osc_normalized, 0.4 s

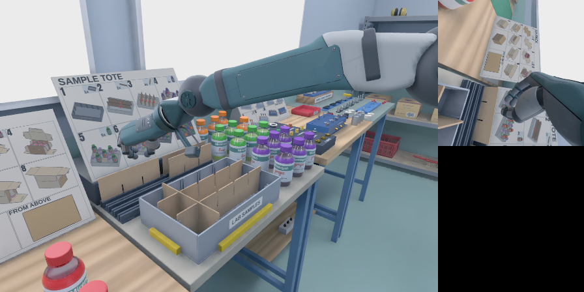R 160 -824 153, -40 -51 -76, 73 -68 7, 13, tips 15 33 124, 21 60 125, 4 61 125. Base. Camera 529 -333 412, -76 -54 -37, -59 81 3

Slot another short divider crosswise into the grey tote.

[0.000, 0.000, 0.000, 0.000, 0.000, 0.000, 0.73, 0.000, 0.000, 0.000, 0.000, 0.000, 0.000, 0.000, 0.000, 0.000, 0.827, -0.064, -0.257]
